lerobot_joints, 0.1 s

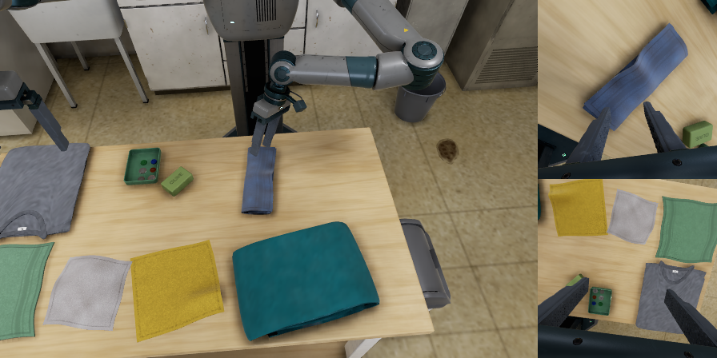R joints 118 45 -106 60 -75 104 -167, 687 -480 365, 0 0 -100, 0 -100 0, 128. L joints 80 27 -92 127 -116 76 -28, 488 -7 74, 20 -28 -94, 72 -61 33, 55. Torso joints 727. Camera 1202 -15 917, -58 2 -82, 7 100 -2
{"right_j1.pos": 118.4, "right_j2.pos": 45.4, "right_j3.pos": -106.0, "right_j4.pos": 59.8, "right_j5.pos": -75.3, "right_j6.pos": 103.8, "right_j7.pos": -166.6, "right_grip.pos": 100, "left_j1.pos": 80.4, "left_j2.pos": 26.6, "left_j3.pos": -92.2, "left_j4.pos": 127.0, "left_j5.pos": -115.7, "left_j6.pos": 76.4, "left_j7.pos": -28.4, "left_grip.pos": 43, "t1.pos": 727.2}

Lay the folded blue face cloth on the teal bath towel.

{"right_j1.pos": 118.4, "right_j2.pos": 45.4, "right_j3.pos": -106.0, "right_j4.pos": 59.8, "right_j5.pos": -75.3, "right_j6.pos": 103.8, "right_j7.pos": -166.6, "right_grip.pos": 100, "left_j1.pos": 79.8, "left_j2.pos": 18.4, "left_j3.pos": -91.5, "left_j4.pos": 127.1, "left_j5.pos": -114.5, "left_j6.pos": 89.4, "left_j7.pos": -1.9, "left_grip.pos": 45, "t1.pos": 727.2}
